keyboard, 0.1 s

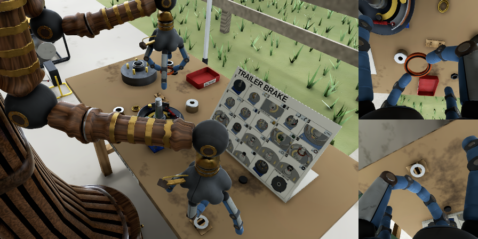R 69 701 412, 0 100 0, 56 0 83, 0, tips 0 -5 162, 116 0 177, 0 8 162, -115 0 177. L -48 589 978, 0 100 1, -100 0 6, 49, tips 0 34 165, 118 0 177, 0 -35 164, -116 0 177. Base. Camera 797, 0 66 75, 100 0 0

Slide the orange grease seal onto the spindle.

L> a2 r2 s13 e1 x15
